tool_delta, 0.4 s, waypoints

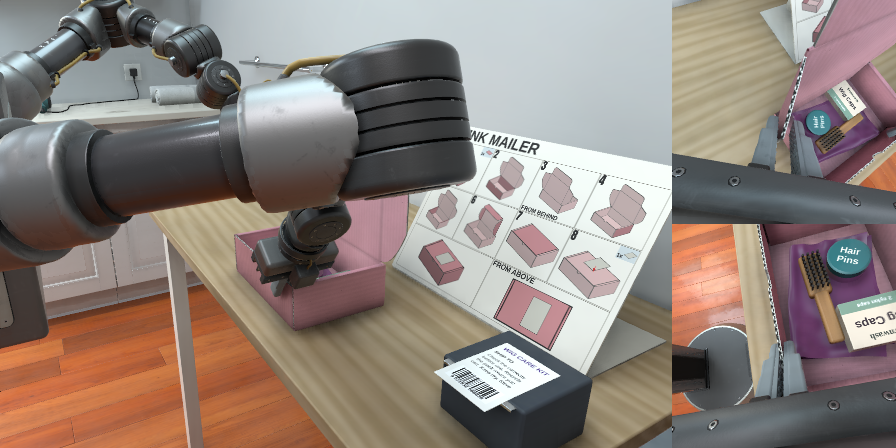R -86 369 741, -30 79 53, 87 -1 50, 3. L -93 247 1002, 63 77 -14, -21 0 -98, 15. Base. Camera 425, 0 34 94, 100 0 0

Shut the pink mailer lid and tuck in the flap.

R500500500500501500499 L501512501515500481490
